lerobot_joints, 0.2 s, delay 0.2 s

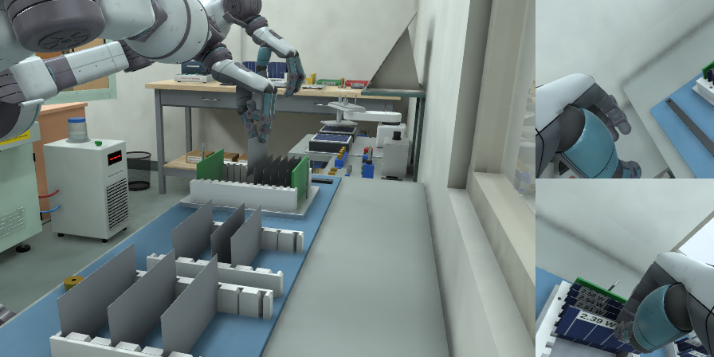R joints 150 13 -100 97 -111 98 -78, 777 89 155, 10 -12 -99, 91 -38 14, 0, tips 22 51 153, 25 66 155, 9 56 79. L joints 151 65 -95 94 92 -71 16, 799 390 225, -1 0 -100, -97 26 1, 41, tips 22 -27 153, 30 -89 155, 6 -88 155. Torso joints 279. Base. Camera 885 -949 351, -8 96 -27, 100 9 2
{"right_j1.pos": 149.9, "right_j2.pos": 13.4, "right_j3.pos": -100.3, "right_j4.pos": 97.5, "right_j5.pos": -110.6, "right_j6.pos": 97.5, "right_j7.pos": -78.2, "right_grip.pos": 0, "right_thumb_x.pos": 21.6, "right_thumb_y.pos": 50.7, "right_thumb_z.pos": 152.8, "right_index_x.pos": 25.2, "right_index_y.pos": 66.3, "right_index_z.pos": 154.8, "right_middle_x.pos": 8.8, "right_middle_y.pos": 56.0, "right_middle_z.pos": 78.9, "left_j1.pos": 151.4, "left_j2.pos": 64.6, "left_j3.pos": -95.1, "left_j4.pos": 94.5, "left_j5.pos": 92.3, "left_j6.pos": -71.3, "left_j7.pos": 16.3, "left_grip.pos": 34, "left_thumb_x.pos": 21.7, "left_thumb_y.pos": -27.4, "left_thumb_z.pos": 153.2, "left_index_x.pos": 29.8, "left_index_y.pos": -88.6, "left_index_z.pos": 154.8, "left_middle_x.pos": 5.8, "left_middle_y.pos": -88.5, "left_middle_z.pos": 154.6, "t1.pos": 279.2, "forward.pos": 0.0, "left.pos": 0.0, "turn_left.pos": 0.0}

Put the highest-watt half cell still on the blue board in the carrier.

{"right_j1.pos": 149.0, "right_j2.pos": 13.1, "right_j3.pos": -100.8, "right_j4.pos": 97.8, "right_j5.pos": -111.4, "right_j6.pos": 97.1, "right_j7.pos": -77.0, "right_grip.pos": 0, "right_thumb_x.pos": 22.9, "right_thumb_y.pos": 59.4, "right_thumb_z.pos": 150.0, "right_index_x.pos": 26.4, "right_index_y.pos": 58.0, "right_index_z.pos": 151.9, "right_middle_x.pos": 8.9, "right_middle_y.pos": 56.1, "right_middle_z.pos": 79.0, "left_j1.pos": 151.4, "left_j2.pos": 64.6, "left_j3.pos": -95.1, "left_j4.pos": 94.5, "left_j5.pos": 92.3, "left_j6.pos": -71.4, "left_j7.pos": 16.3, "left_grip.pos": 35, "left_thumb_x.pos": 21.5, "left_thumb_y.pos": -26.7, "left_thumb_z.pos": 153.2, "left_index_x.pos": 29.8, "left_index_y.pos": -88.6, "left_index_z.pos": 154.9, "left_middle_x.pos": 5.8, "left_middle_y.pos": -89.3, "left_middle_z.pos": 154.6, "t1.pos": 279.2, "forward.pos": 0.2, "left.pos": -0.1, "turn_left.pos": 0.0}
